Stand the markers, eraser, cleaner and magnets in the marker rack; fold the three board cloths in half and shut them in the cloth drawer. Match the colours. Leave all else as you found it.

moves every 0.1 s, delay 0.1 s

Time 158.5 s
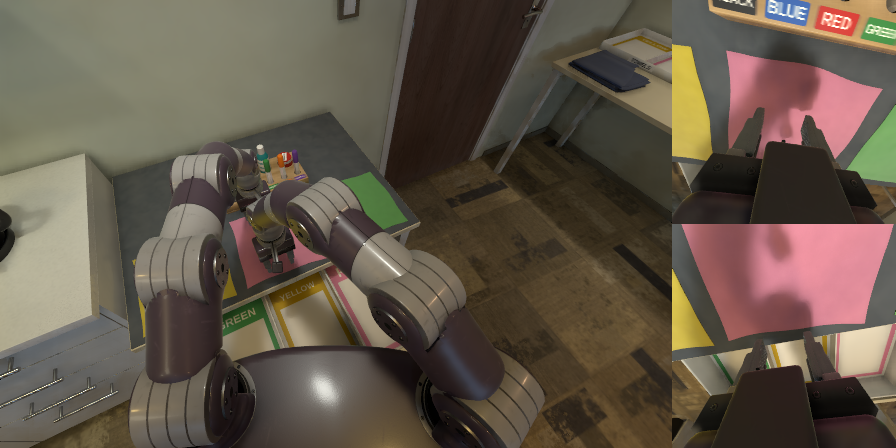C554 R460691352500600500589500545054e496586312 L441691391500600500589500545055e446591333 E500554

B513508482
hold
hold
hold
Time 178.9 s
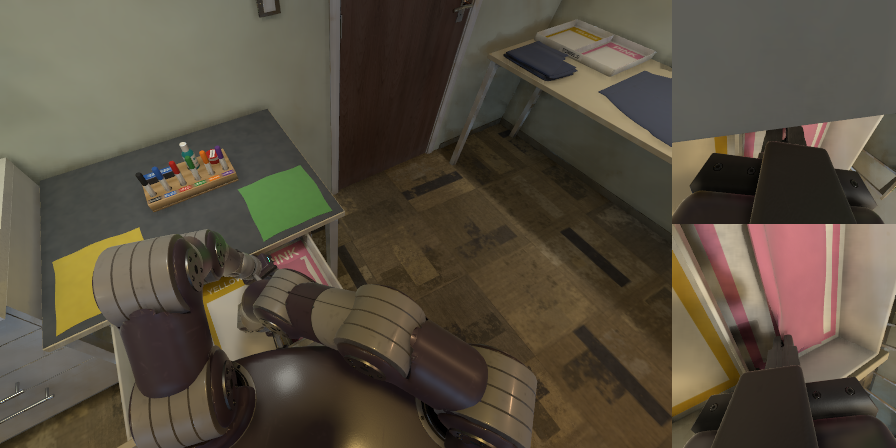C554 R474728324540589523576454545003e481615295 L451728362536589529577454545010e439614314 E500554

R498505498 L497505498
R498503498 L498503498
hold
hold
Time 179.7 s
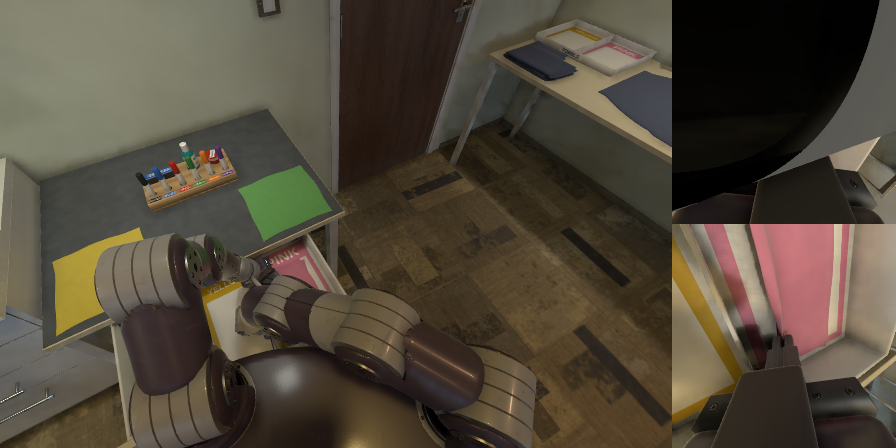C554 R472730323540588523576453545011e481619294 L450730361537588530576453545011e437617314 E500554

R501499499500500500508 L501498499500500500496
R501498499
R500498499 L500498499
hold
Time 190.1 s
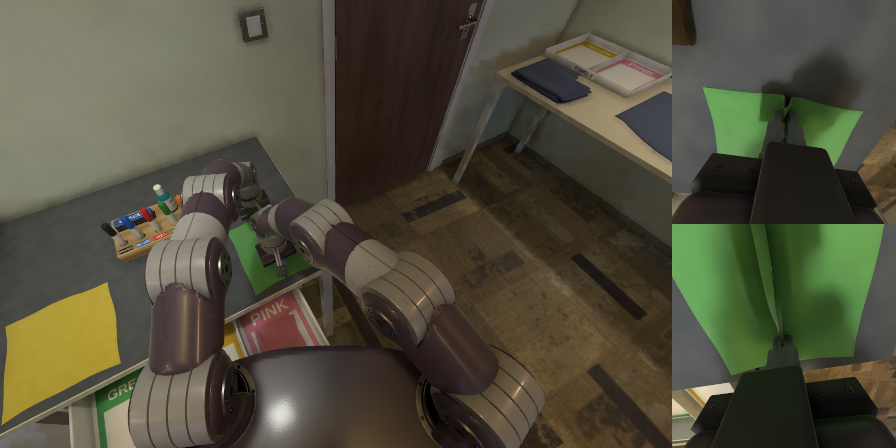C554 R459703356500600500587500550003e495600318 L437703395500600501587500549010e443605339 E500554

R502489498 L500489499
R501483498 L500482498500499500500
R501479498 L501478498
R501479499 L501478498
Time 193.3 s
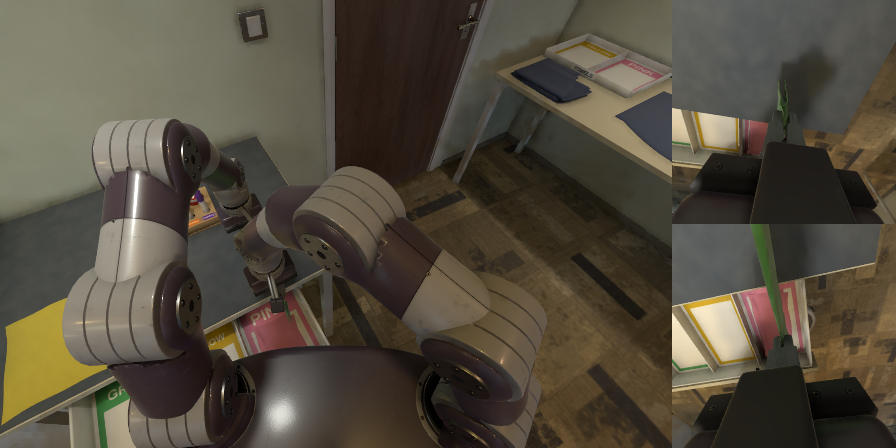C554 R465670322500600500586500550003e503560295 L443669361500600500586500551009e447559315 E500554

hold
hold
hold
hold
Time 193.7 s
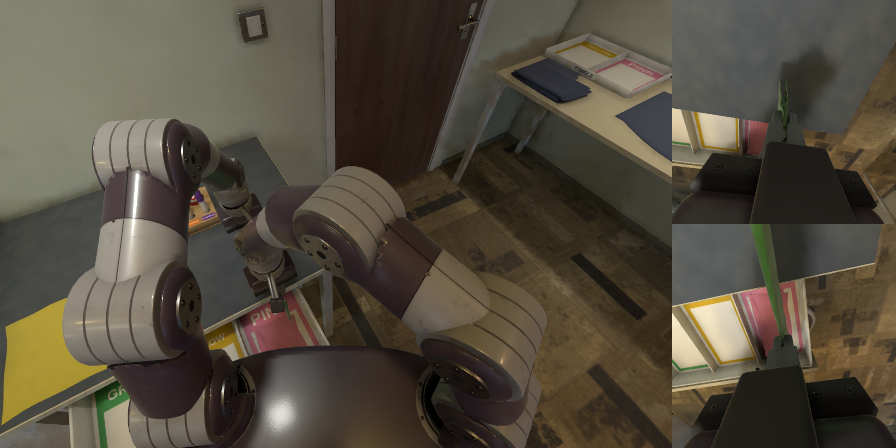C554 R465670322500600500586500550003e503560295 L443669361500600500586500551009e447559315 E500554

hold
hold
B498502500
B493506500
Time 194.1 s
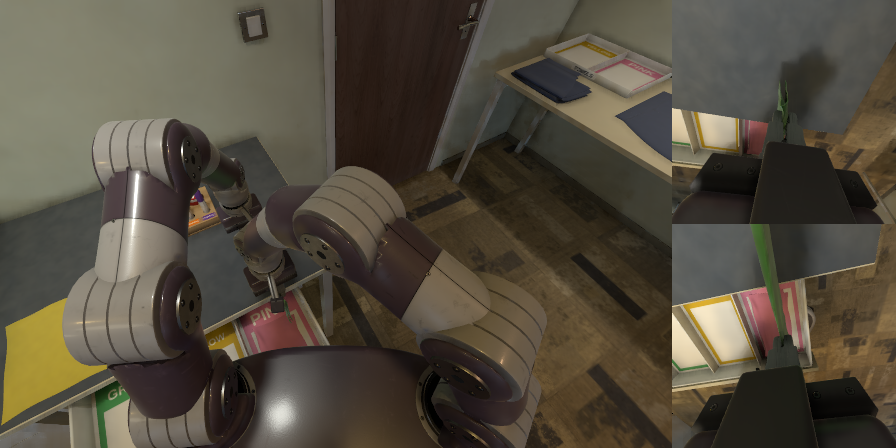C554 R465670322500600500586500550003e503560295 L443669361500600500586500551009e447559315 E500554

B486512500
B480518500
B474523500
B468527501
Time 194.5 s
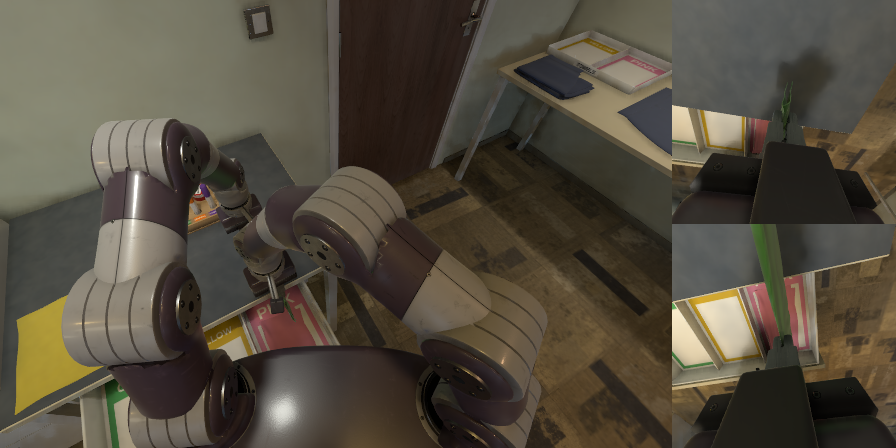C554 R465670321500600500586500550003e503560295 L443669360500600500586500551009e448559315 E500554

B463532501
B459536501
B455539500
B452542500
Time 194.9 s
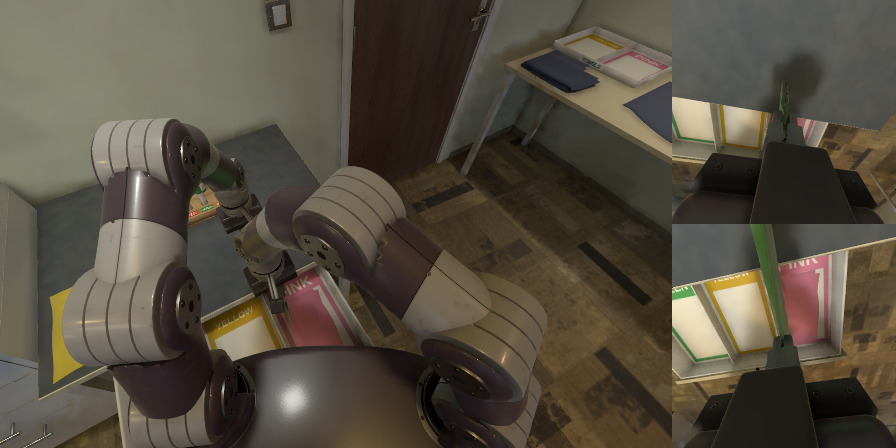C554 R465670322500600500586500550003e504560296 L443669360500600500586500551009e449559317 E500554

B449545501
B447546501
B446547501
B446547501
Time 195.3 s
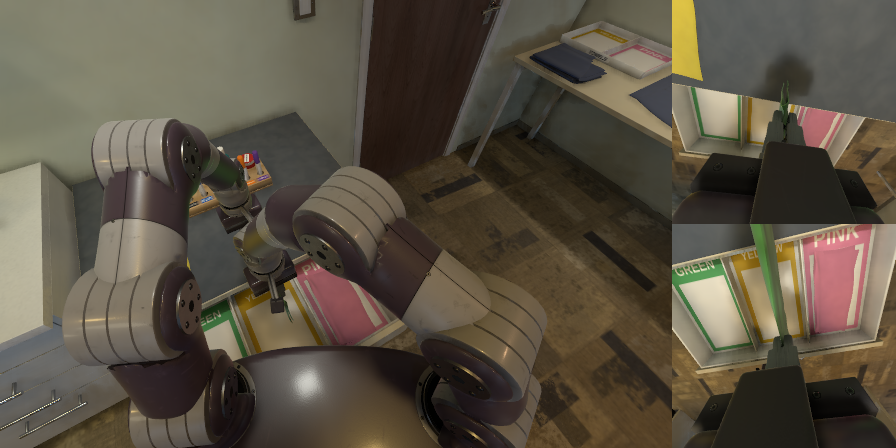C554 R466670322500600500586499550003e505560297 L443669360500600500586500551009e450559318 E500554

B446547501
B447546501
B448545501
B452542501
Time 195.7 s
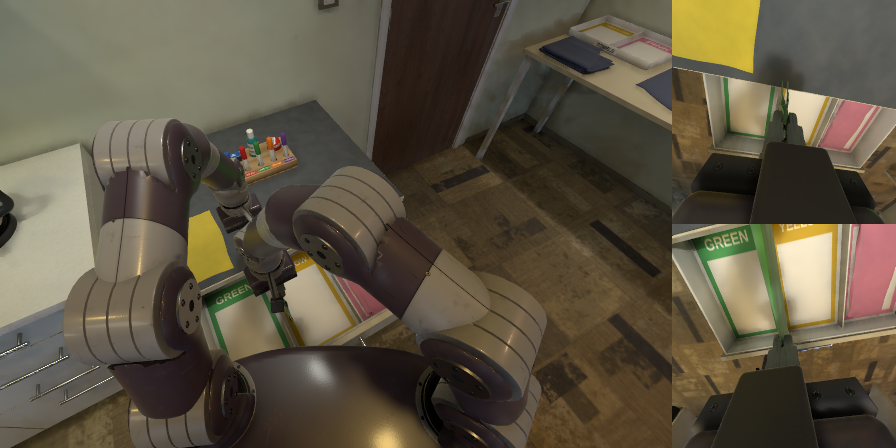C554 R466670322500600500586500550003e505560298 L443669361500600500586500551009e450559318 E500554

B455539500
B459536500
B463532501
B468528501
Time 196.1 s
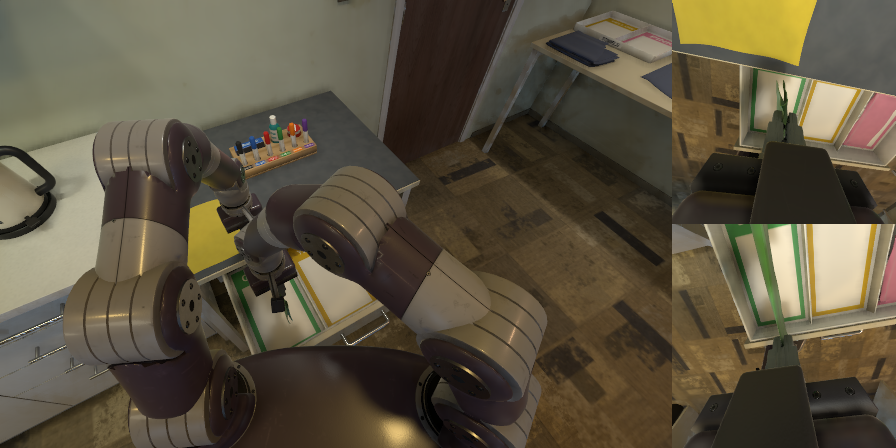C554 R466670322500600500586500550003e505560297 L443669361500600500586500551009e450559317 E500554

B474523500
R502500500500499501500 B480518500
B486512500
B492507500
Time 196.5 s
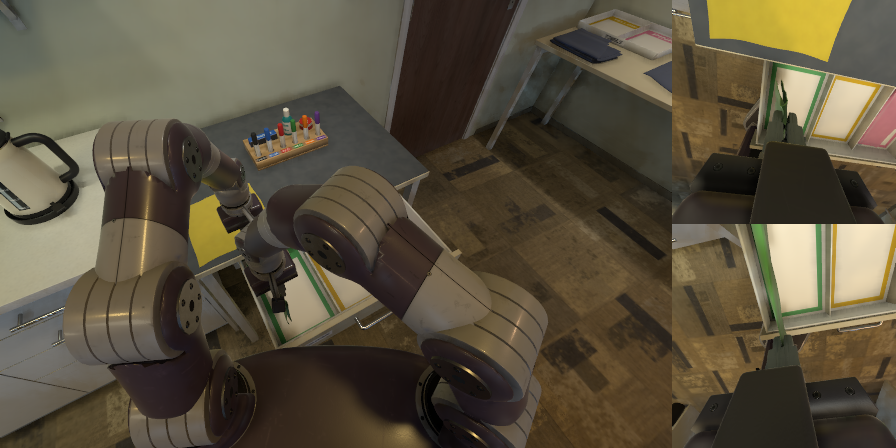C554 R466670323500600501586500551003e505560296 L444669361500600500586499551009e449559317 E500554

hold
hold
hold
R500499499
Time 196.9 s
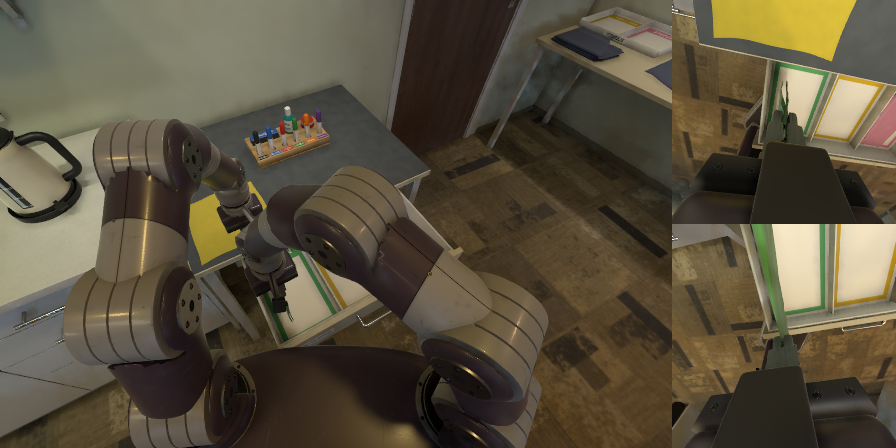C554 R466670322500600500586500551003e503560295 L443670361500600500586500551009e447559315 E500554

hold
hold
hold
hold
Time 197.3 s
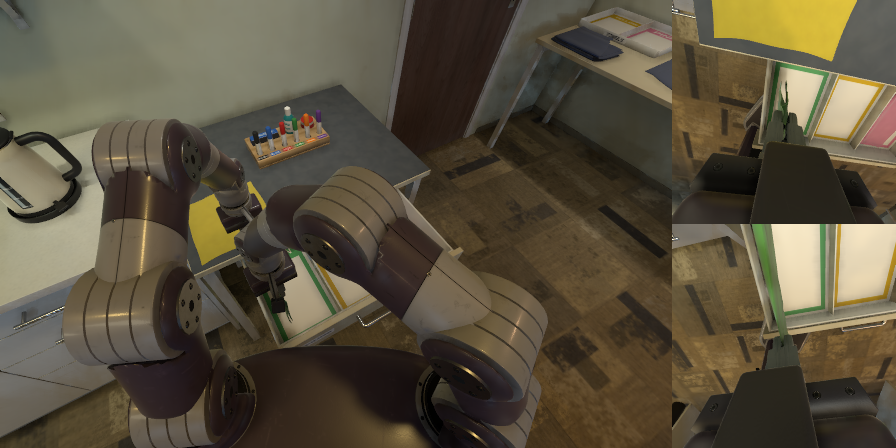C554 R465670322500600500586500551003e503560295 L443669361500600500586500551009e448559315 E500554

hold
hold
hold
hold
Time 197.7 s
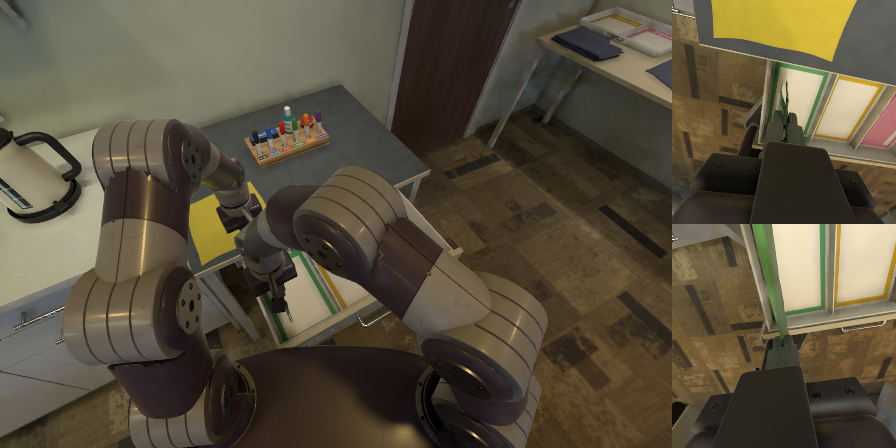C554 R465670322500600500586500551003e503560295 L443669361500600500586500551009e447559315 E500554

hold
hold
R501500499 L501500499
R500503499500501501500 L500503499500501501500
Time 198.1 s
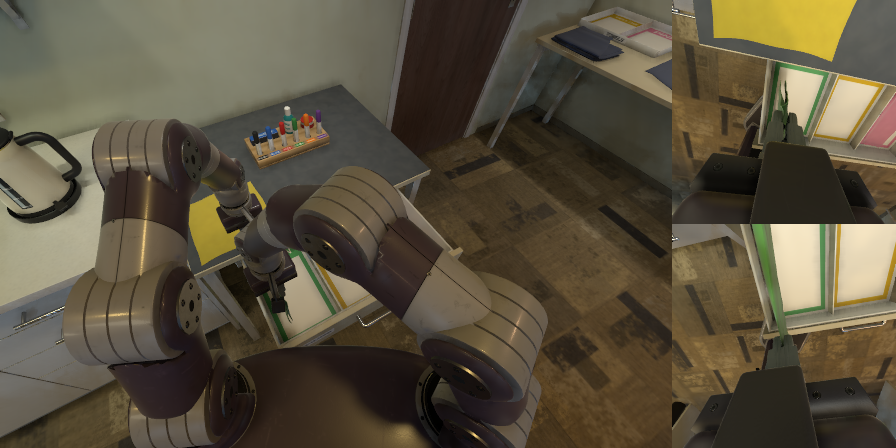C554 R465670322500600500586500551003e503560295 L443670361500600500586500551009e447559315 E500554

R500508499499502501500 L500508498500501502500
R499516499498501503500 L499516499499501503500
R499524499498500504500 L498523500499500504500
R498528499498500505500 L497528500498500505500
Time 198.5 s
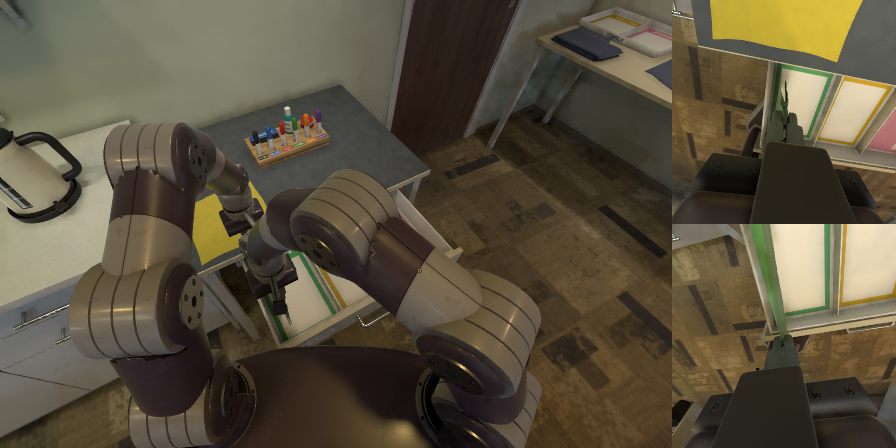C554 R465675322497600498587503550003e502563296 L442675361497600499587503550009e448562317 E500554

R499530498497500505500 L498530498498500506500
R499530497497500506500 L498530497499500506500
R498529497498500506500 L498528497499500505500
R498525498498500505500 L497524497499500505500
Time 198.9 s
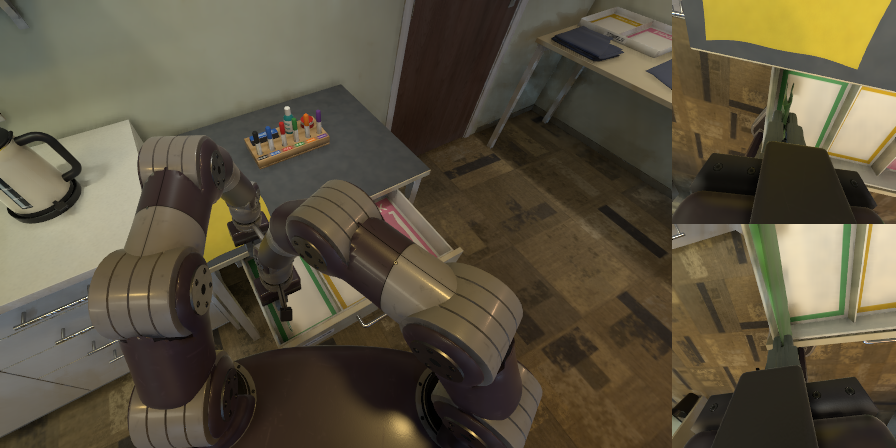C554 R464688321490599494586511550003e499571301 L441688360489599495586511550009e449572323 E500554

R498522498498500505500 L497521497499500505500
R497519498498500505500 L498518497499500505500
R497517498498500505500 L498517497499500505500
R497516498498500505500 L498516497499500505500
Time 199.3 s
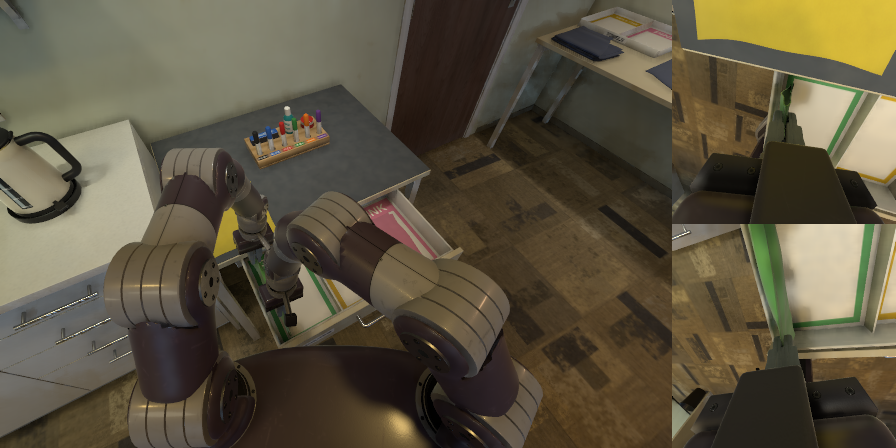C554 R462698321484598491585518549003e498580304 L439697359483598493585519549007e451580327 E500554

R498516498498500505500 L499515498498501505500
R499514498498500505500 L500514499498501505500
R500511499498500504500 L501512499499500504500
R503508500498500504500 L503510500500500504500
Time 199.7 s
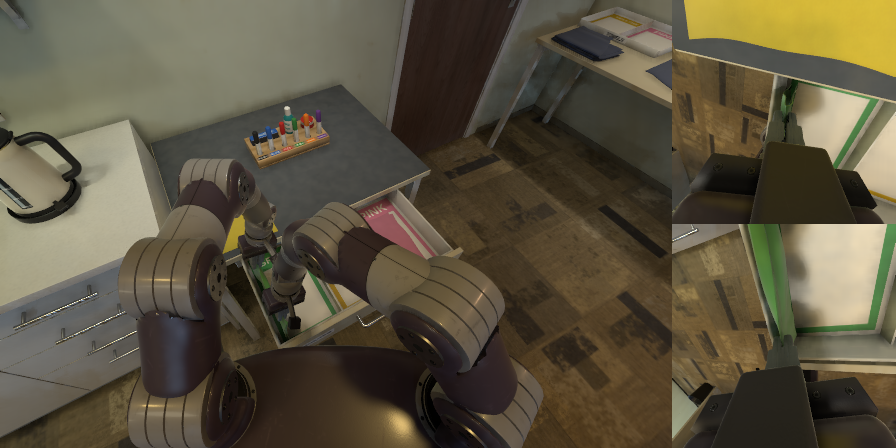C554 R461705320478597487584526549003e499587305 L439704358476597490584526548007e453587330 E500554

R506507501498500503500 L505508502500500503500
R509505503499500503500 L509506503499500503500
R512504504499500502500 L511504505
R513503506499500502500 L513503507500500502500
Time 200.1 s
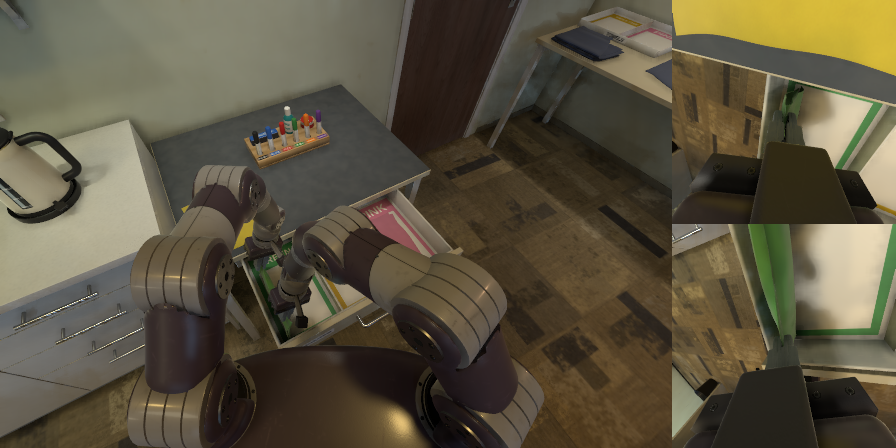C554 R464708321473595485582531548003e502591307 L441708360472595489582530548007e456592331 E500554

R513503507499500502500 L514502506499501502500
R514504507 L515503506499501502500
R514505507500500502500 L515505506500500502500
R513507506499500502500 L514507506500500502500
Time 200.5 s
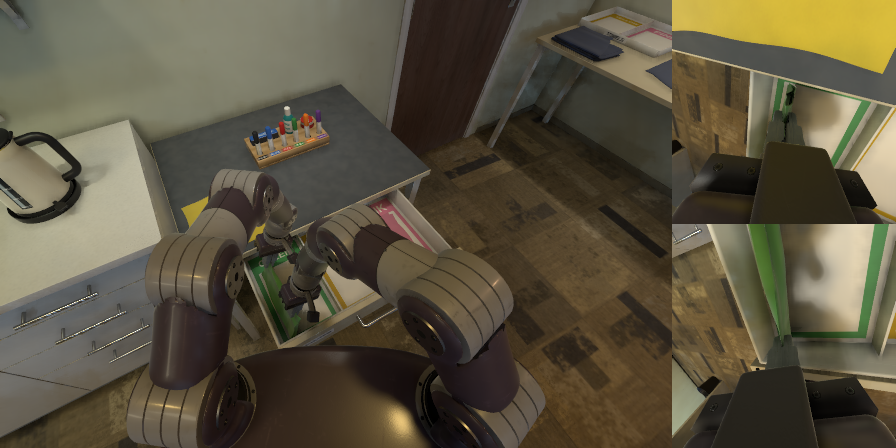C554 R469710325471594484581533548003e506593310 L447710363469594488582533547007e460596333 E500554

R513509506 L513507506
R513510506499501501500 L512508506500500501500
R513509505 L511509506499500502500
R512509505500500502500 L511510506
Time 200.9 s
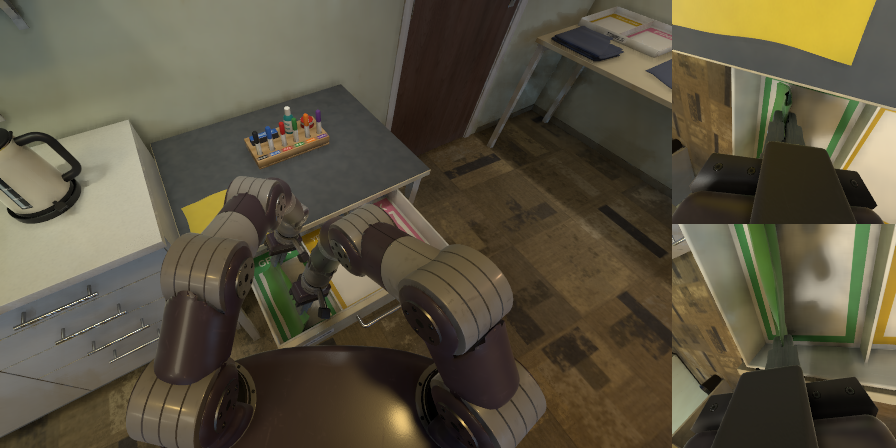C554 R474714328469593482581536546003e510597313 L452714366466593487581536547007e465602334 E500554

R512510505500500502500 L511510507500500502500
R511511505499500502500 L511510506500500502500
R511511505499500502500 L511510505500501502500
R510511505 L509511504
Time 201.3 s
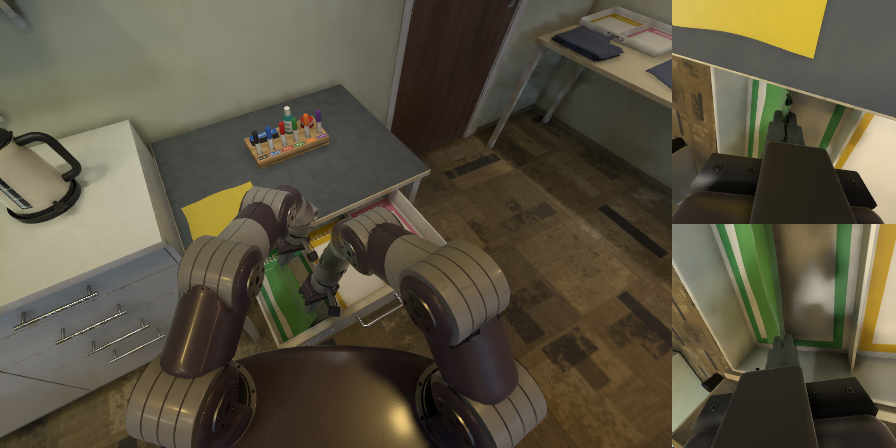C554 R479719330466592481580539546003e514602316 L457718369464592486580539546007e468610335 E500554

R509511504499500502500 L508511503500500502500
R508511504 L508511504499500502500
R508512503500500502500 L507511504
R507511503 L506512503500500501500
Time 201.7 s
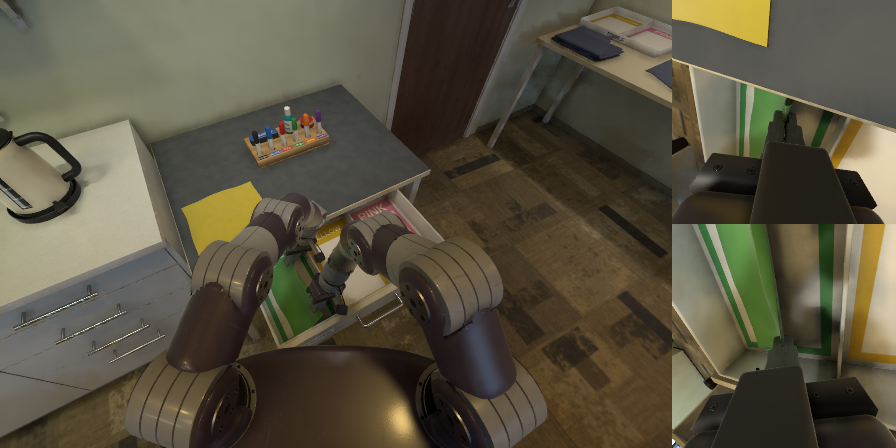C554 R483724332464591479579541546003e517608318 L460723371461591484579542545007e471618335 E500554

R506511502499500501500 L506511503500500501500
R505510502499500501500 L505510503500500501500
R505508502 L504508502500501501500
R503505501 L503505500
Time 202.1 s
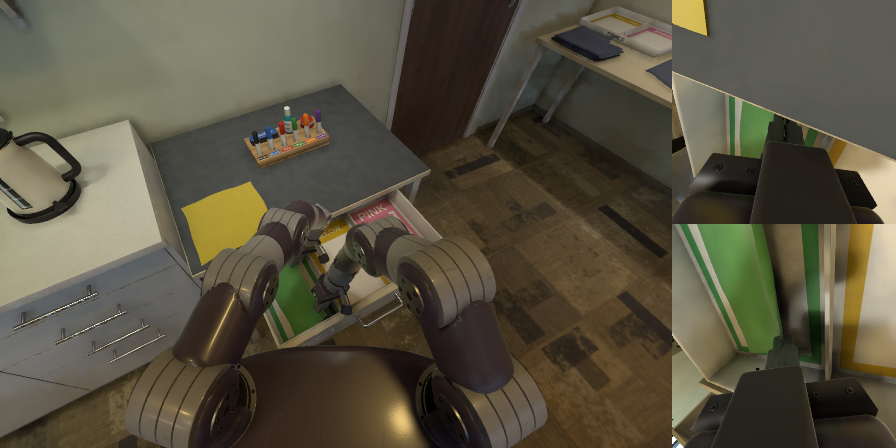C554 R485729334462590478578543545003e519613320 L462728372460590484578543545007e473626335 E500554

R501503500 L502503499
Le503499506
R500500500500500501500 Le502498506
R501499500
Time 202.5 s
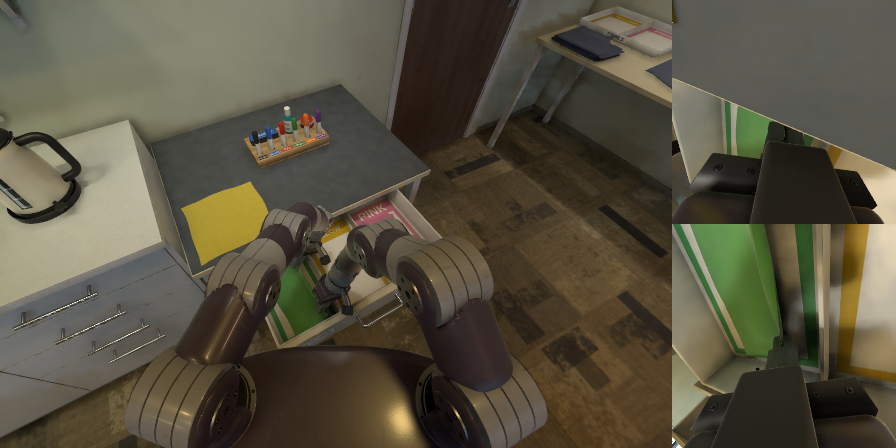C554 R486730334462590479578543545003e520615320 L463730373459590484578543545007e474628336 E500554

R501499499 Le501498506
Le501498506
Le501498506
R499499499 Le501498506
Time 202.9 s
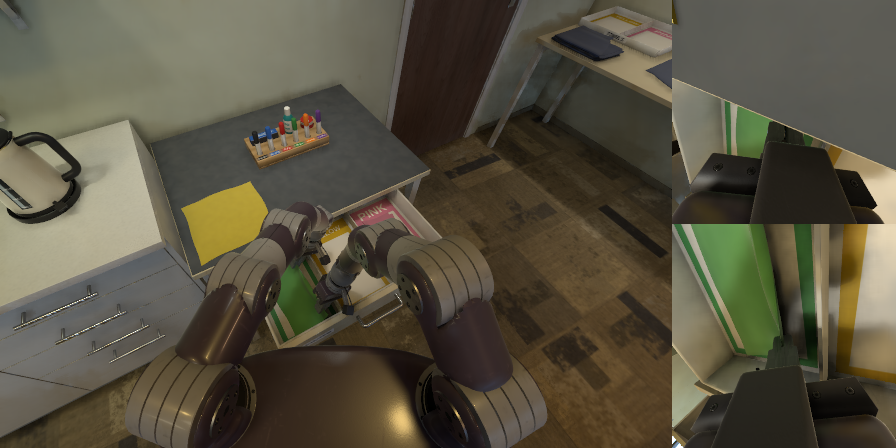C554 R486730334462590478577544545003e520615320 L463730373459590484578543545007e474627336 E500554

L499499500
hold
hold
hold
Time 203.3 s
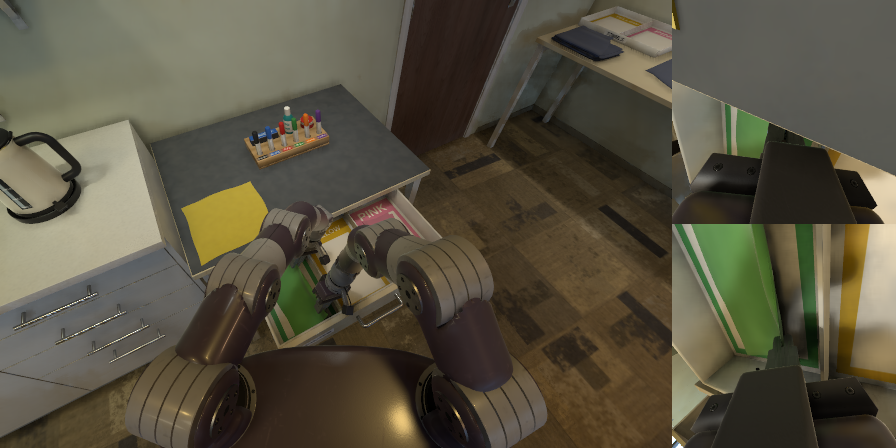C554 R485730334462590478578544545003e520615320 L463730373459590484578543545007e474628336 E500554

R500499499500500500514 L500499498500500501500
R500499499499500500508 L500499498500499501503
Le501496504
R501499499500500500516 L500498499500500500507
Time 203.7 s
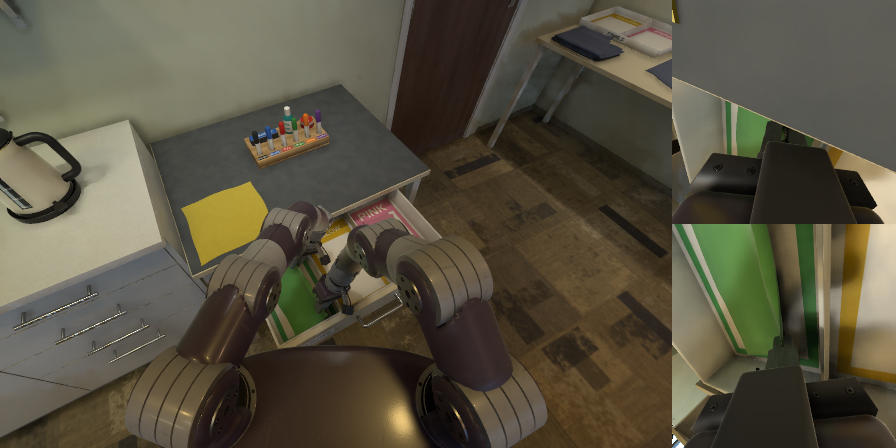C554 R485730334462590478578544545003e520615321 L463730373459590484577544546011e474627336 E500554

R501498500
R501498500500500500507 L500498499500500500507
R500498499500500499500 L501498499
R501497500501500499500 L502497500501500499503
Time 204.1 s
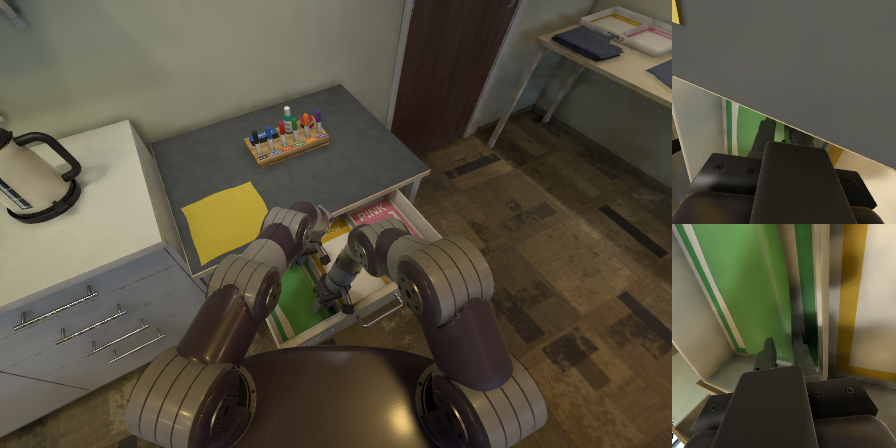C554 R486730334462590478578544545026e520615321 L463730372459590484578544545026e474627336 E500554

R502495501502500498500 L504495502501500498500
R504494501502500497500 L504493503502499497500
R504491501502500496500 L505491502502499495500
R504488501503500495503 L505488502502500494500
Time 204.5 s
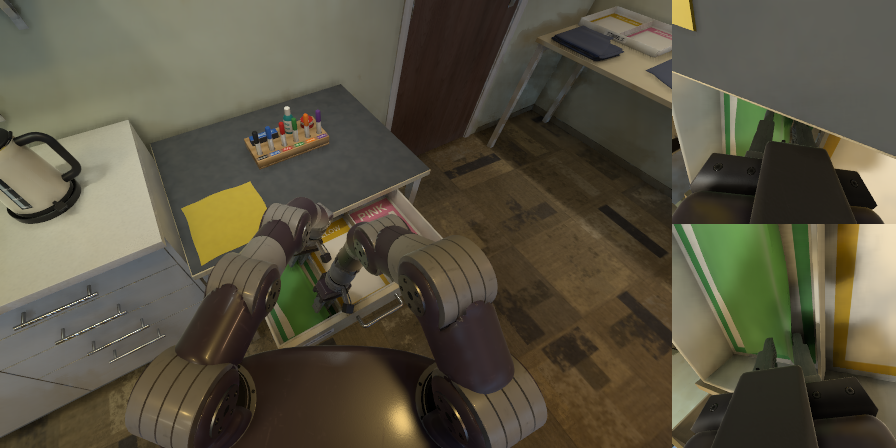C554 R487728335465591480579540546026e520612320 L464728373462591485579540547029e474624337 E500554

R503483501503500494500 L504483501502500494500e498473506
R503479501503500494507 L504478501502500495506e498468506
R501475501503500495500 L501475500502500495500
R499472500503500495509 L498473500502500495514
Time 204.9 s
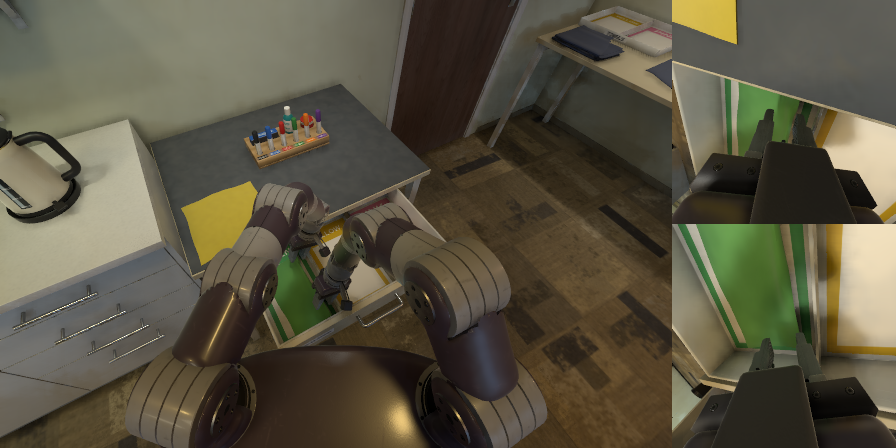C554 R488720336472595484582532547034e518604319 L466720375470595489582532548035e473613339 E500554

R496469499502500495500 L496468499502499495500
R493466499502500495509 L494464498502499495509
R491465499502500495500 L491463498502500495500
R489467501503500495503 L487465500501500494503
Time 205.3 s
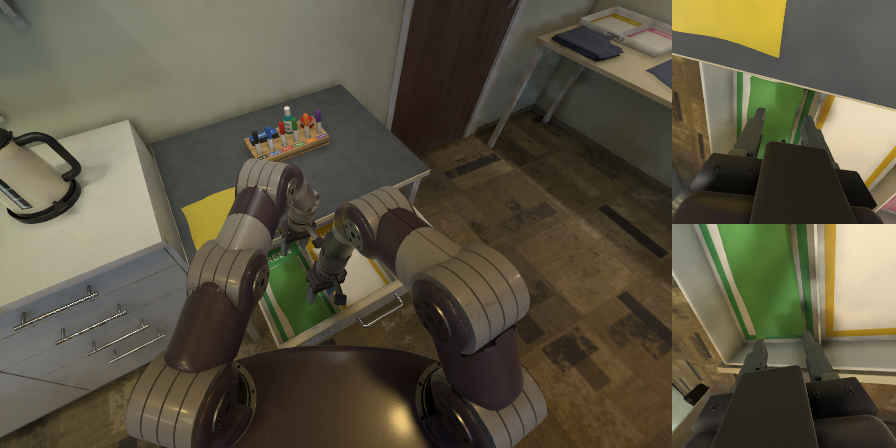C554 R486707336479597489584524548052e515590316 L464707374477597492584524549053e470597339 E500554

R484471506503499494500 L482469504501500494500
R478475510503499494500 L477474509502499494500
R474481513503500494500 L474481514502499494500
R471485516503500494500 L473486517502500494500
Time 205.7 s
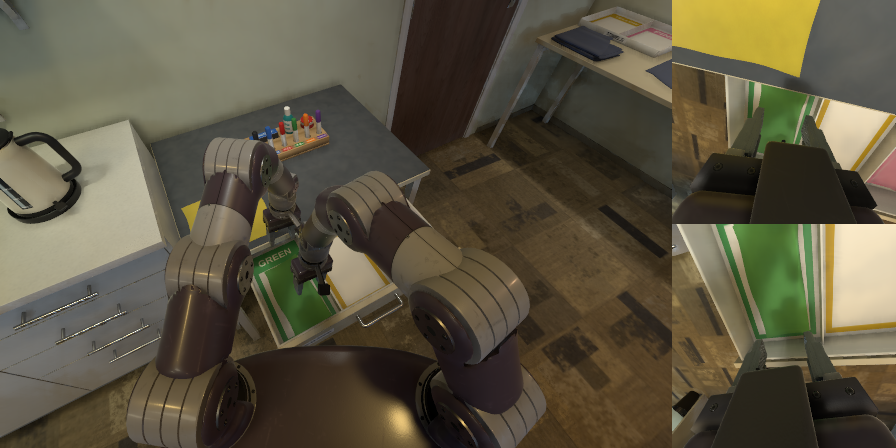C554 R479695339487599493586515550055e509580313 L456694377486599495585514550056e461584337 E500554

R471491519503500494500 L473491519502500494500
R472495521503500494500 L473495521502500494500
R474498521503500495500 L474498521502500495500
R476499520503500497500 L476498521503500496500
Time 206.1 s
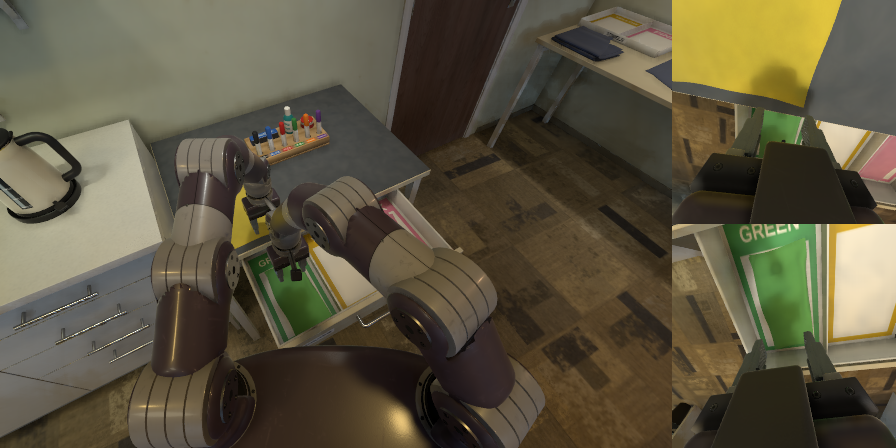C554 R466692347497600497586504550055e502583313 L444692386496600498586505550056e450584338 E500554

R482500515502500498500 L482499515502500497500
R489500509502500499500 L489499509
R496499503 L495499504501500500500
R499498500
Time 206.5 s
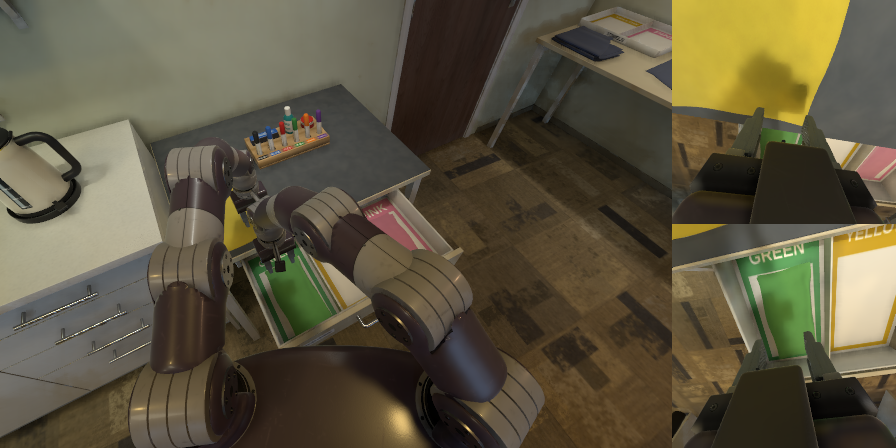C554 R460693353500600500586500550055e497590315 L437692392500600500586501550056e444589339 E500554

R501499499500500500500
hold
hold
hold
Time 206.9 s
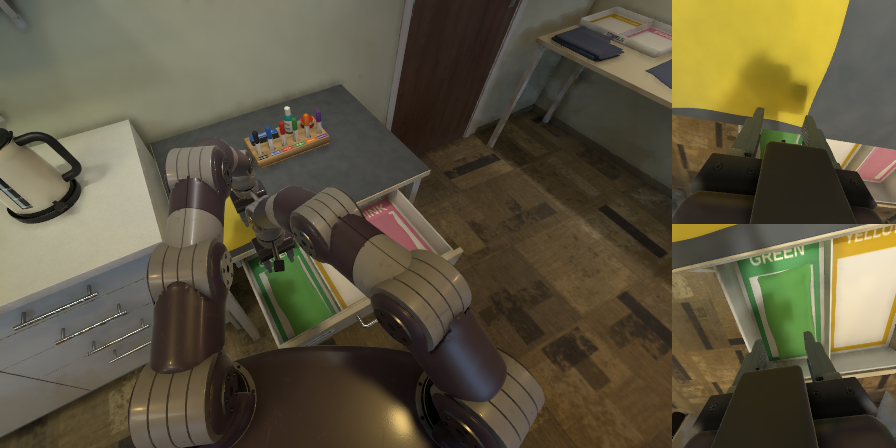C554 R459692353500600500586500550055e496590315 L437692392499600500586500550056e444589339 E500554

hold
hold
R502499499 L502499499
hold
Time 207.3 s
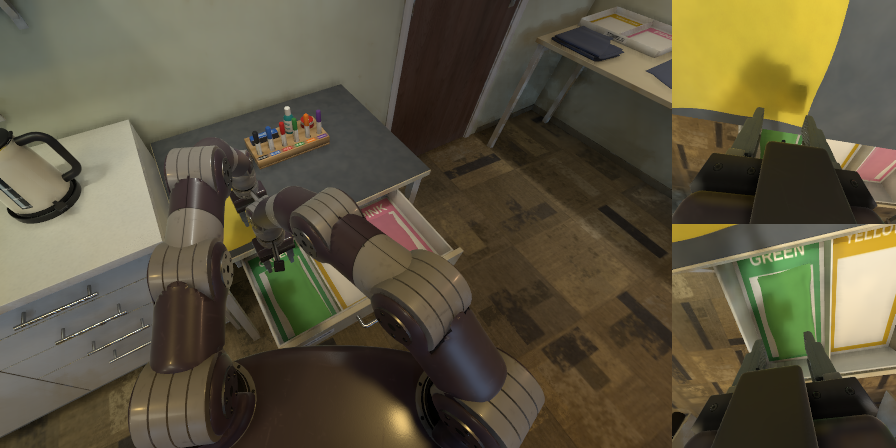C554 R459692353500600500586500550055e496590315 L437692392499600500586500550056e444589339 E500554

hold
hold
B502503500
B508511500
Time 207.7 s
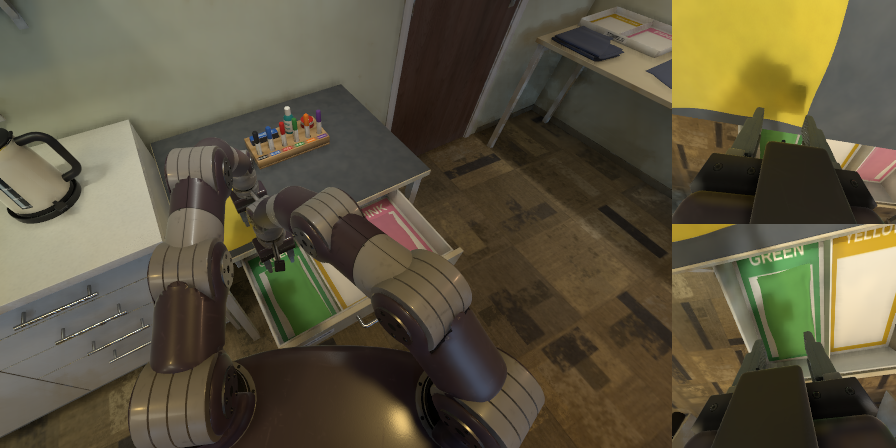C554 R459692353500600500586500550055e497590315 L437692392499600500586501550056e444589339 E500554

L500499499 B517522499
B525533498
B532541498
B536547498
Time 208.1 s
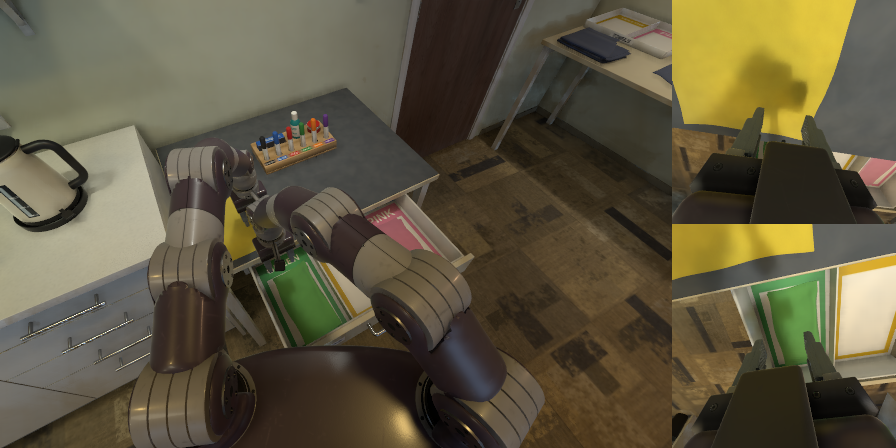C554 R459692354500600500586500550055e498590314 L436691393499600500586501550056e445590338 E500554

B537548498
B535546498
B530540499
B524533499
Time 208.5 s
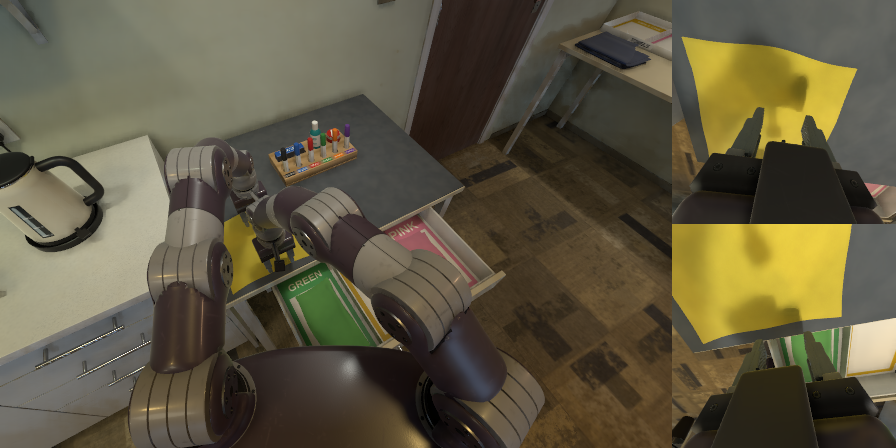C554 R460693353500600500586500550055e500590312 L438692392500600500586500550056e447589336 E500554

B516522499
B508510499
hold
hold
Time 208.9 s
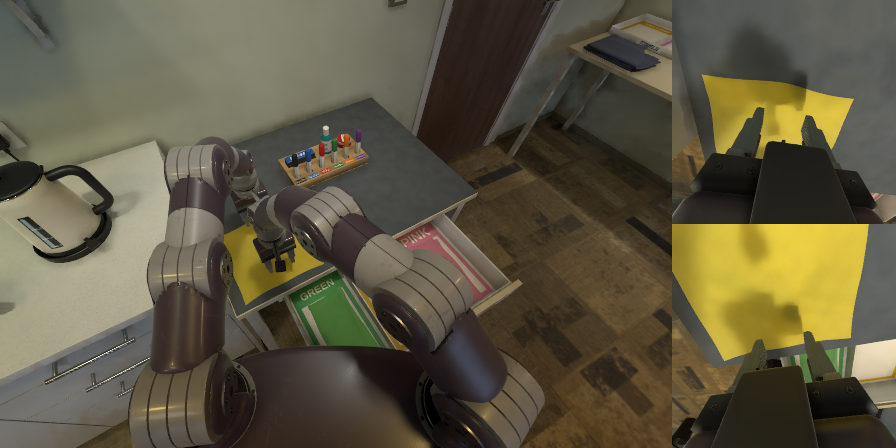C554 R461693353500600500586500550055e498590314 L438692391500600500586500550056e446589337 E500554

hold
hold
hold
hold
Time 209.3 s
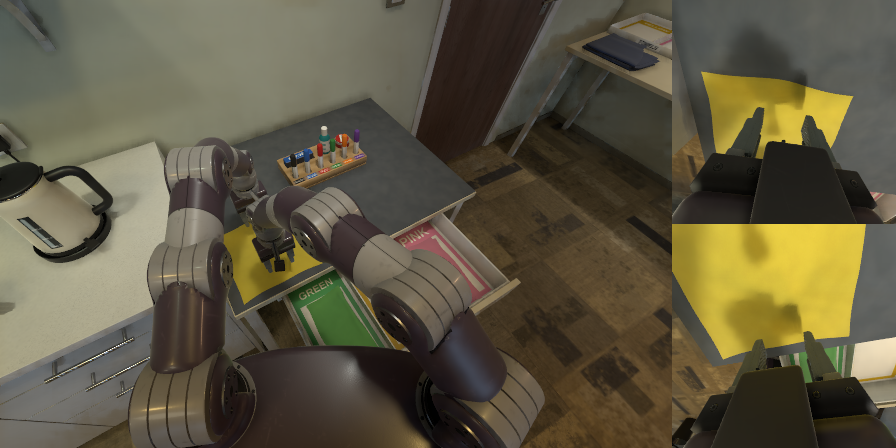C554 R459692353500600500586500550055e497590315 L437692392499600500586500550056e444589339 E500554

hold
hold
hold
R500501499 L500501499
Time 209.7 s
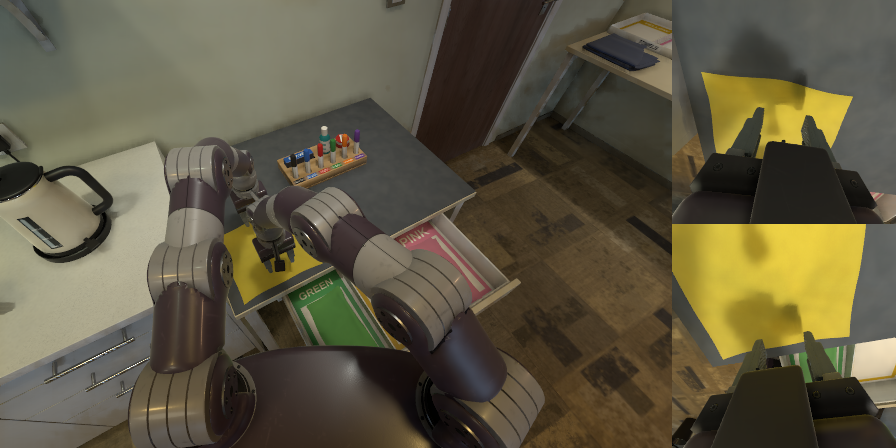C554 R459692353500600500586500550055e496590315 L437692392499600500586501550056e444589339 E500554

R499504499 L499504499
R499508499500499500500 L498508498
R498511499 L497511498500499500500
R497513500 L497512498
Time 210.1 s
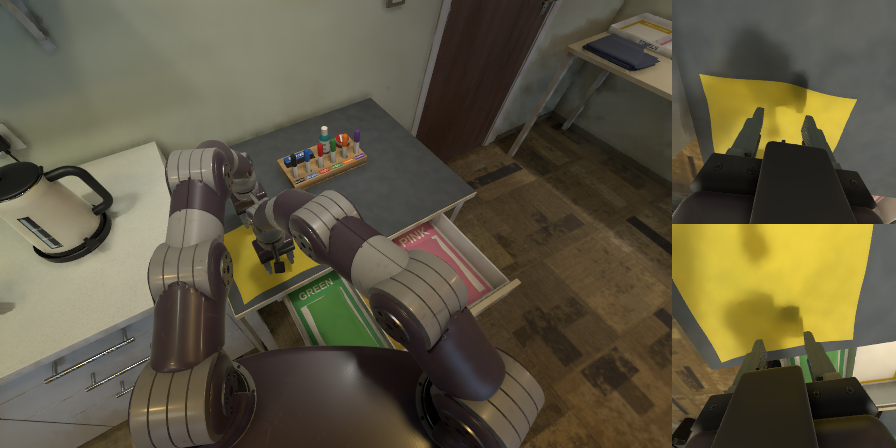C554 R459695353500600500586500551055e496592315 L436694392499600500586501550056e443591339 E500554

R497514500500499501500 L497513498500499499500
R497512499 L498512498
R498510499 L499510498
R499507499501500500500 L500508498
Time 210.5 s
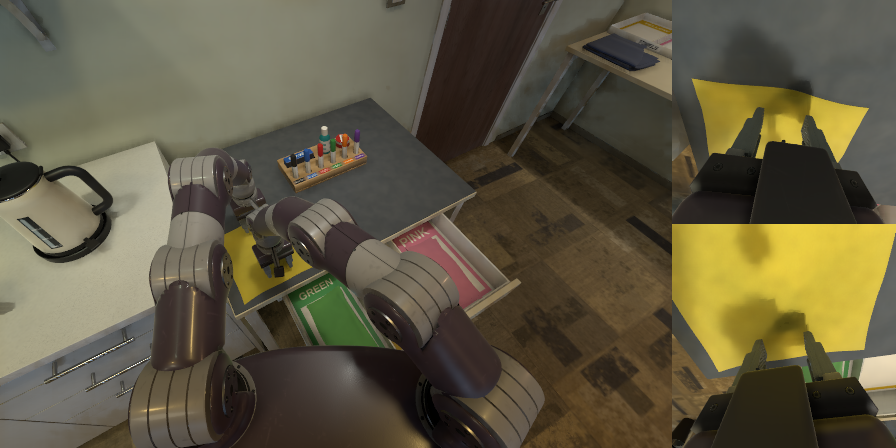C554 R457701353500600499586501552055e495598316 L435700391500600500586500551056e442595340 E500554

R501505499 L500506499
R501503499 L500503499
R501502499 L501502499
R501501499
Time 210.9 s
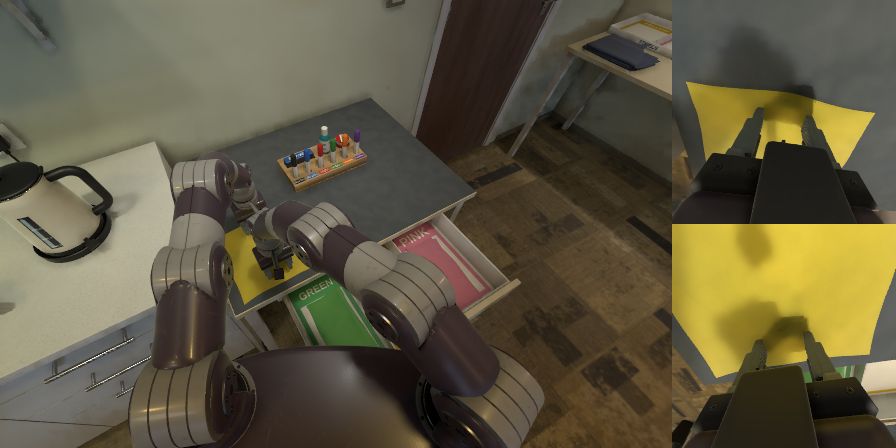C554 R457703353500600500586500552055e494600316 L435703391500600500586500551056e442598340 E500554

hold
hold
hold
R501501499 L500501499
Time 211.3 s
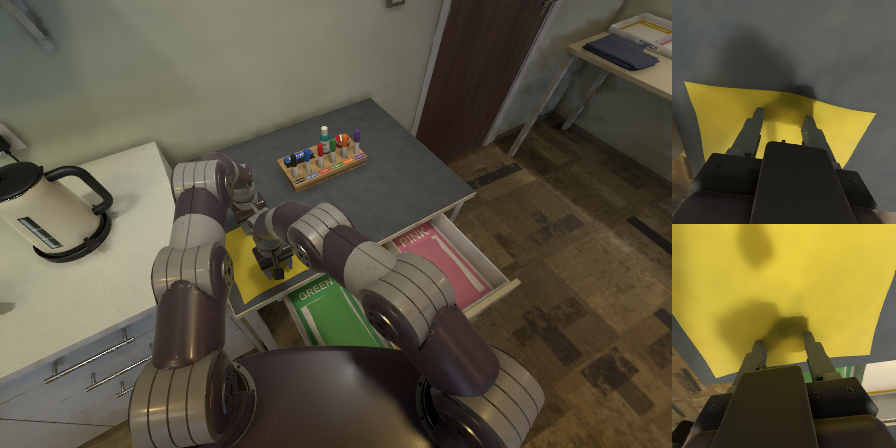C554 R457704354500600500586500552055e494600316 L435703391500600500586500551056e442599340 E500554

R501502499 L500502499
L501502499
L501503499
hold
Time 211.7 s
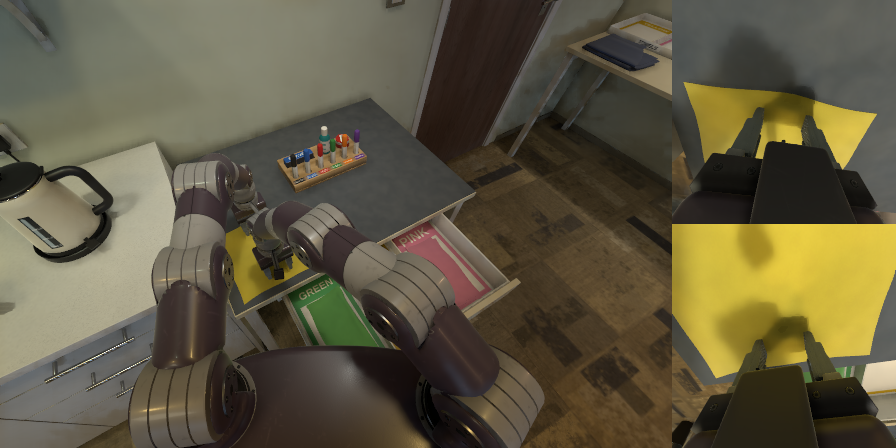C554 R457704354500600500586500552055e494601316 L434704392500600500586500551056e441599341 E500554

L501502499
hold
R501503499500500500494 L501502499500500500494
hold
